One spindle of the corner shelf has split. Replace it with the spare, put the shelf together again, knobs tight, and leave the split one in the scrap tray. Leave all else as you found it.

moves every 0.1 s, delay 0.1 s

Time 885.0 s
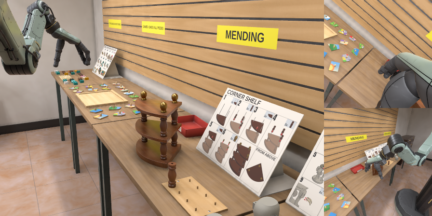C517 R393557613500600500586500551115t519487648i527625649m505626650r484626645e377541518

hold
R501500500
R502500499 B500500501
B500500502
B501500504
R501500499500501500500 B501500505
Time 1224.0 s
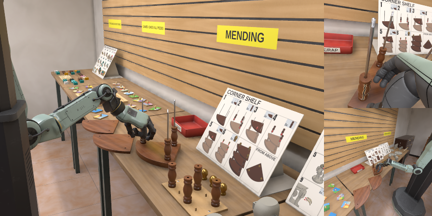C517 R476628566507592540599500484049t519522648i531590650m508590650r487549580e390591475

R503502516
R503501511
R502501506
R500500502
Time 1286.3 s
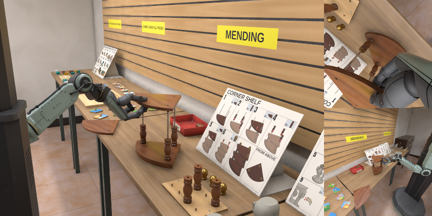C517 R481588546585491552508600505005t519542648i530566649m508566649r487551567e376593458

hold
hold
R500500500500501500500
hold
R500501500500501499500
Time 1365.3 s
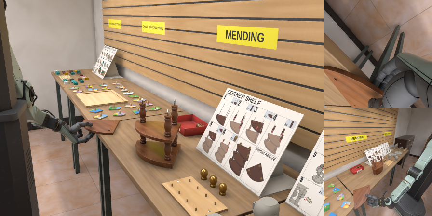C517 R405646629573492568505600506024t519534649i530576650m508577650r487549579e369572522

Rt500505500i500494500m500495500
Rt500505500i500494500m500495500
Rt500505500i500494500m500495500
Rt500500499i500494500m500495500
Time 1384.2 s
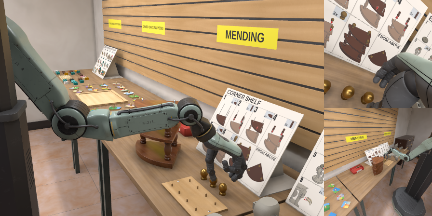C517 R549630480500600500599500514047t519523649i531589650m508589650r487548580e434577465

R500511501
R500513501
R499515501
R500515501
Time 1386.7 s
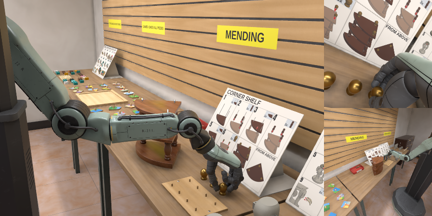C517 R549639480500600500599500514020t519537648i531574650m508577650r487548577e434577465

Rm500492497r500500497
Rt502514496i499492498m500493497r500500497
Rt501513496i499493498r500501497
R500497500r500501497
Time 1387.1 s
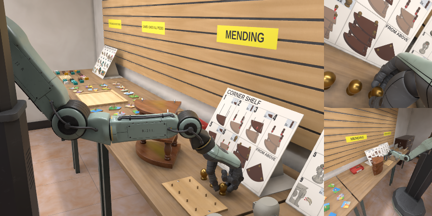C517 R549639480500600500599500514019t520537648i531574650m508576650r487549573e434577465

R500491500t501513497m500494498r500501497e501491500
R500483500r500501497e501482500
R500477499e500478500
R500474499t501513497i499494498r500501498e500479500
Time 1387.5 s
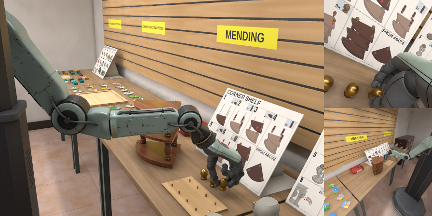C517 R549634480500600500599500514020t519537649i531574650m508576650r487550569e434573465

R500475500t501511497m500495498r500502498e500480500
R500479500t500509498i499495499m500496499e500480500
R499484500t500508498i500496499m500497499e500480500
R500491500t500507498e501484500
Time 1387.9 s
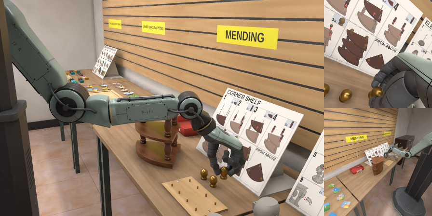C517 R549624480500600500599500514020t519537649i531574650m508577650r487552567e434564465

Rt500506498i500497499
Rt500505499m500497499r500499501
Rr500499502
Rt501508498i499496499m500496498
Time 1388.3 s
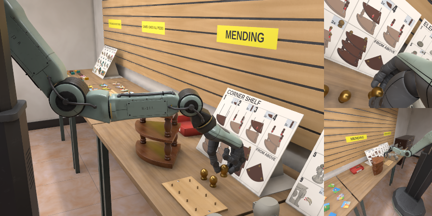C517 R550623480500600500599500514021t519536649i531574650m508577650r487552567e434559465

R499499500t501510498
R499493502500498500500r500500499
R498485506500495500500t501509498i499495499m500495499
R496474509500491500500
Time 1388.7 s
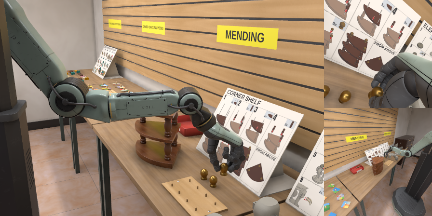C517 R549620481500600500599500516020t519537649i531574650m508577650r487551568e434560465

R494464512500488500500t501507498i499496499m500496499
R493459514500486500500t501506499
R492458515500484501500t501505499i499497499m500497499r500500502
R492460516500484501500t500504499i500498499m500498499r500499503
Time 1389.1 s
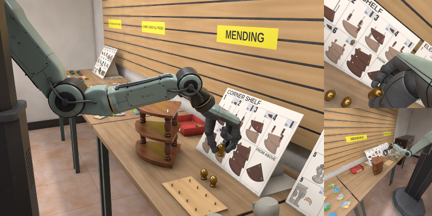C517 R546605486501600500594499534021t519536649i531574650m508576650r487551568e434560465

R493462519501484501500t500504499r500499504
R491469523501484501500t500503499r500499504
R490477525500484501500t500504499r500499503
R490482526500483501500t501506499m500497499
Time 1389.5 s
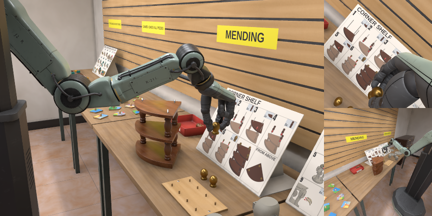C517 R542590495501600500583499556021t519535649i531574650m508577650r487550573e437558466

R489483528500483501500t501509498i499496500m500496499r500500498
R488485529501483501500t501510497i499495499m500495498r500501497
R489485530501484501500r500501497
R489485529500484501500t500507499i499496499m500496499r500501497
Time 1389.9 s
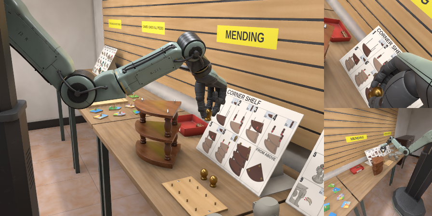C517 R537583507501600500565500576020t519536649i531574650m508576650r487550571e441555469

R488485529500483501500t500506499i499497499m500497499
R489486528501484500500t501508499m500496499
R489487528501484500500t501507499m500497499
R489489527500483501500t501505499i500498499r500500502
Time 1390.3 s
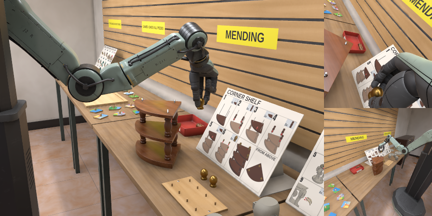C517 R532576520501600500544500590020t519536649i531574650m508576650r487551569e444551474

R489492527500483501500t500504499m500498499r500499503
R489495526501484500500r500499504
R489498525501484500500t500503499i499498500r500499503
R488499524500484500500i499499500r500499503
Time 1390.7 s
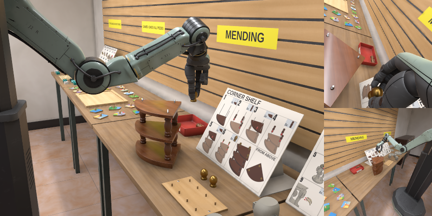C517 R527574532500600500520500598021t519535649i531574650m508577650r487550572e448547479

R488500525500484500500t500503499m500499500r500499503
R489500526500484501500
R489501526500484501500r500500502
R490500525501484500500t500505499i500498499m500497499r500500501
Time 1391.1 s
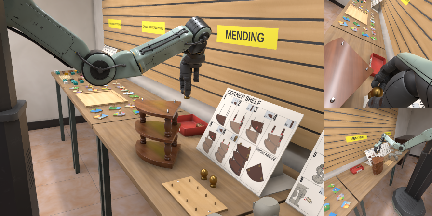C517 R522574543500600500494500600022t519535649i531575650m508577650r487549575e451542485

R490500525501484500500i500497499r500500499
R489500524500484500500t500506499r500501498
R489500524500484500500r500501497
R489502524500484500500t501507498m500496498r500501497
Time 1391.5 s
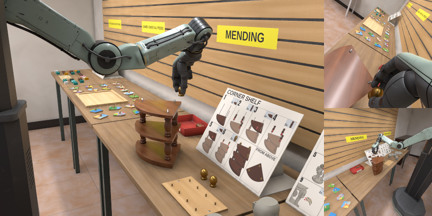C517 R517574554500600500469500595021t519536649i531574650m508577650r487549574e454535493

R489505524500484500500t501506499m500497499
R490509520500488500500t501505499
R493513514t500505499
R496512507
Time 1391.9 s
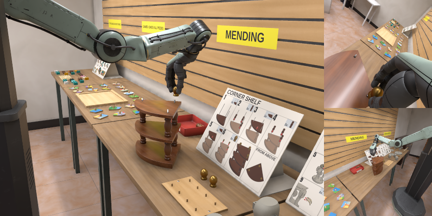C517 R512578564500600499451500587021t520536649i531574650m508577650r487550572e456527500

Rt500504499
Ri499498500r500500501
R500499500501500500500m500498499r500499502
Rt500504499
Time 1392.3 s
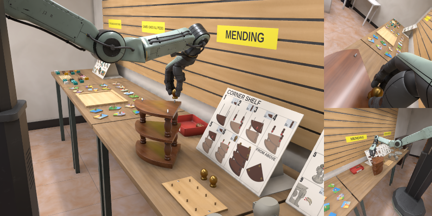C517 R512580565500600500451500587021t519535649i531574650m508577650r487550572e456528501

Rt500503499r500499502
R499501501i500499499r500500502
R499504502
R499504502t500505499i500498499
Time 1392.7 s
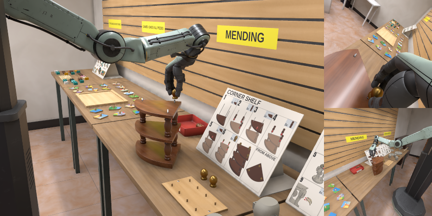C517 R512580565500600500451500587022t519535649i531574650m508577650r487549575e456528501

Rt501509498i499496499m500496498r500500499
Rt501513497i499494499m499494498r500500497
Rt501513497m499493498
Rm500494498r500501497
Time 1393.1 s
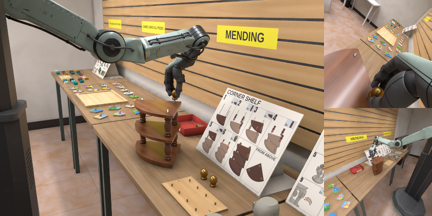C517 R512581566500600500451500587020t520536649i531574650m508576650r487549574e456528501

Rt501510497m500495498r500501497
R500500499t500507498i499496498m500496498r500501497
Rt500506499i500497499m500497499r500501497
Rt500505499i500498499r500500499
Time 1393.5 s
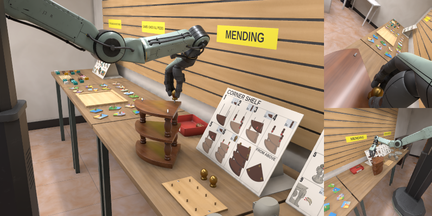C517 R512581566500600500451500587020t520536649i531574650m508576650r487550570e456528501

Rt500507499r500500501
hold
Rt500505499
R500501500m500497499r500500501
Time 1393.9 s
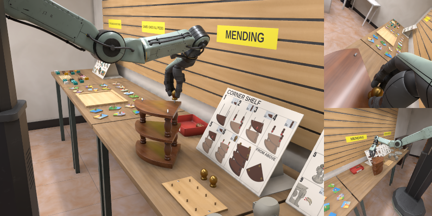C517 R512581566500600500451500587021t519536649i531574650m508577650r487551570e456528501

Rt500504499i499498500m500498499r500499502
R499501500t500503499i499499500r500499503
R499502500r500499503
Rr500499503
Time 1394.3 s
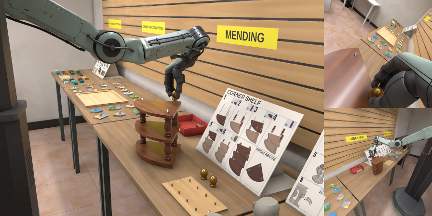C517 R512582566500600500451500587021t519535649i531575650m508577650r487550573e456528501

R500502500
Rt500506499i500497499m500497499
Rt500507498r500501498
Rr500501497
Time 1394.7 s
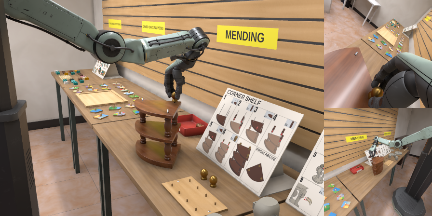C517 R512583566499600500451500587021t519536649i531574650m508577650r487549575e455528501

hold
Rt501507498i499497499m500496498r500501498
R500501500t501510498i499495499m500494498r500501497
R500502500t501511498
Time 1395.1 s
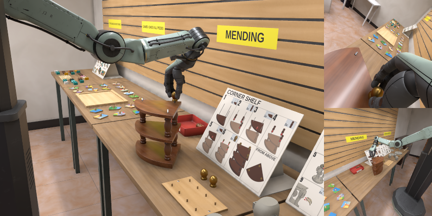C517 R512583566500600500451500587020t519536648i531574650m508576650r487550572e455528501

R500502499t501513497i499494499m499493498r500501497
R500502499t501512497m499494498
Rt500508498i499496499m500495498
R499502500t500506499i499497499m500496499
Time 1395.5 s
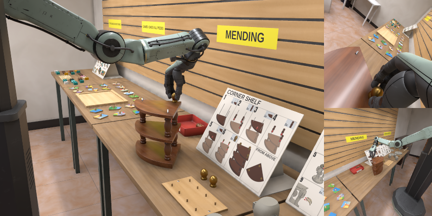C517 R512584565499600500451500587020t520537649i531574651m508576650r487551568e455528501

Rt500504499i500498499m500497499r500499501
Rm500498499r500499503
Rt500504499i500499499r500499504
Rt500503499r500499504
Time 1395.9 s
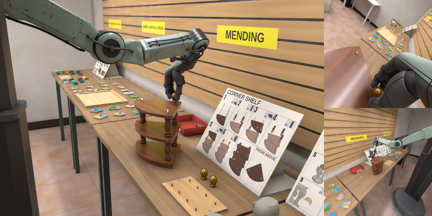C517 R511584565500600500451499587021t520536649i531574650m508576650r487550570e455528501

Rt500504499r500499503
R500501500500503500500t500507498i499497499m500496499
R500501499500507500500t500511497i499495499m500495498r500501498
R500501499500511500500t501514497i499494499m500493498r500501497
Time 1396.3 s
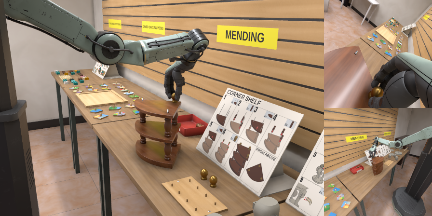C517 R511584565500600500454500589021t519536649i531574650m508576650r487549574e455529501

R500500500500515500500t501515496i499493498m500492497r500501497
R500501500500518500500t502514496r500501497
R500501500500519500500t501512497i499495499m499494498r500501497
R499501500500519500500t501509498i499496499m499495498
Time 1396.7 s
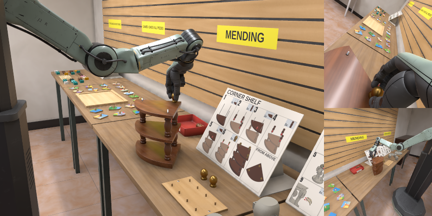C517 R511584565499600500476499597019t519537648i531573650m508577650r487551569e450538498

R499501500500519500500t501508498i499496499
R500501500500519500500t501507498i499497499m500496499
R500501500500519500500t502506499r500500501
R500501500499519499500i499498499
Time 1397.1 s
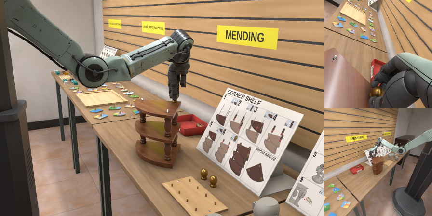C517 R511584566499600501505499600020t519536649i531574650m508577650r487551568e443546495

R500501500499519499500
R499501500500519500500i500497499r500499501
R499501500500519500500
R500501500500518500500t501506498
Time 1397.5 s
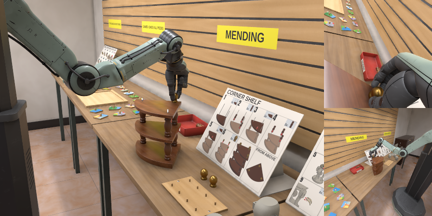C517 R511584566500600500534500594020t519536649i531574650m508577650r487551569e436552494

R500501500500518500500
R500501500500519500500
R499501500500519500500t501508498i499496499m500495498
R499501500499519499500t501512497i499494498m500493497r500501499
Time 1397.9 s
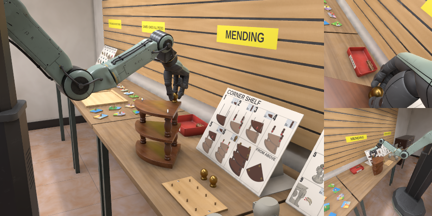C517 R511584566499600501559500581020t519536648i531574650m508577650r487551569e430556494

R500501500499519499500t501514496i498493498m500492497
R500500500500518500500m500492497
R499500500500518500500t502515496i498493498r500500499
R500500500499519500500m500491497
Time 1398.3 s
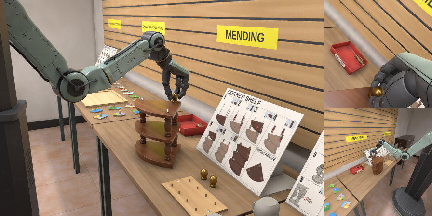C517 R511584566500600501579499561019t519537648i531574650m508577650r487551569e426558495

R500500501499519500500i499492498
R499500500500518500500
R499500500500518500500
R500500500499518500500t501512497i499494498m499493497
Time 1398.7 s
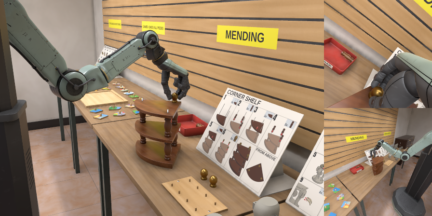C517 R511584566500600501594500535019t519537648i531574650m508577650r487551568e423558498

R500500500499518500500t501511498m499494498
R500500500500519500500t501510498i499495499
R500500500500519500500t501509498i499496499
R500500500499518500500t501508498m500495498
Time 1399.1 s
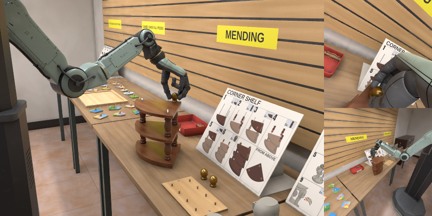C517 R511584567500600501600500507020t519537649i531574650m508577650r487551568e423556503

R500501500499518500500t500506498i499497499m500496498
R500501500500518500500t500504499m500497499r500500501
R499501499500518500500t500504499i499498499r500499503
R499501499499519500500t501507499i499497500m500496499
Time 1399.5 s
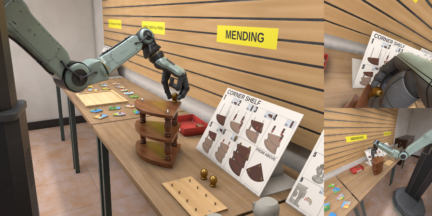C517 R512584567500600501598500478020t519536649i531574650m508577650r487551568e424553508

R500501499499519500500t501510498i499495499m500494498r500500501
R500501500499518500500t501511498i499494499r500501498
R500501500500518501500t500509497i499495498m500495498
R500501500500518501500t500507499i499496499m500496499
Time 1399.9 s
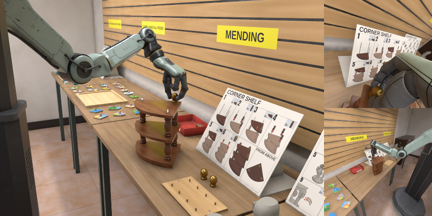C517 R512584567501600500587500451020t520537649i531574650m508576650r487551569e426547514

R500501500499518500500t500505499i499497499m500497499
R500501500499519500500t500504499r500499502
R499501500500519500500r500499503
R499500500500518500500t501504499i499498499m500498499r500499503
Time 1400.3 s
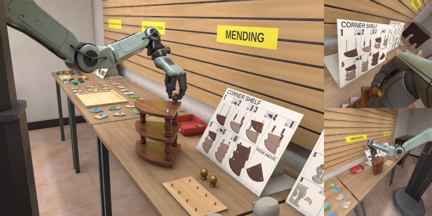C517 R512585566501600500569499428021t519536649i531574650m508576650r487551569e430539520

R500500500500518501500t501503499r500499503
R500500500500518501500t501505499m500497499
R500500500500517500500t501508498i499495499m500496499r499500500
R499500500500515500500t501513497i499493498m500494498r500501498
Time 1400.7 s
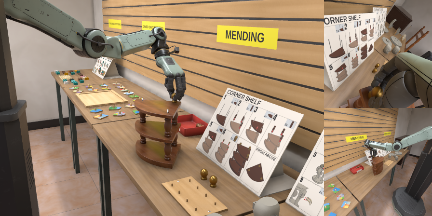C517 R512585566500600500547500412021t519536649i531575650m508576649r487550573e436528526

R499500500500512500500t501515496i499492498m500493498r500501497
R500500500500508500500t501513497r500501497
Rt501512497i499493498m500494498r500501497
Rt501510497i499495498m500495498
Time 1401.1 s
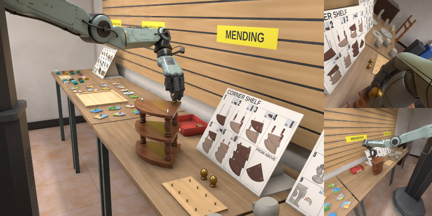C517 R512585566501600500532499405020t519537649i531574650m508576650r486551569e441515531

Rt501508498i499496499m500496499
Rt501507498m500497499
Rt500504499i499498499m500498499
Rt500501500i500499500m500499500
Rt500499500i500501500m500501500
hold
Rt500499500i500501500m500501500
Rt500499500i500501500m500501500
Rt500496500i500504500m500505500
Rt500493500i500510500m500509500r500498505
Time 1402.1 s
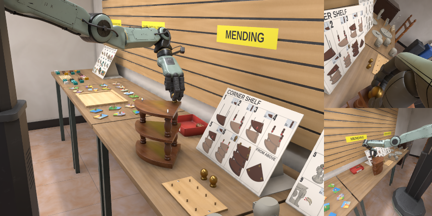C517 R512585566500600500532500405024t519534649i531576650m508578650r486551568e441515531

Rt500490500i499512500m500510500r500497508
Rt500493500i499508500m500506500r500497508
Rr500499506
Rr500500504
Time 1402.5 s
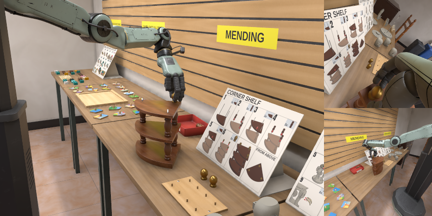C517 R512585566501600500532500405044t519525649i531588650m508588650r487548575e441515531

hold
hold
R500500499r500500501
R500500498
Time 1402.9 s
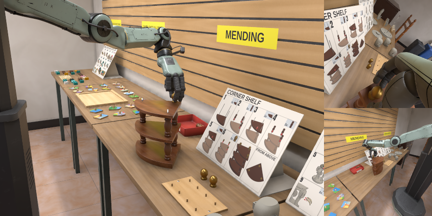C517 R512585566501600500532500405046t519524649i530588650m508588650r486548579e441515531

R500500498500498500500
R500500499500492500500
R500500500500486500500
R499501500500482500500
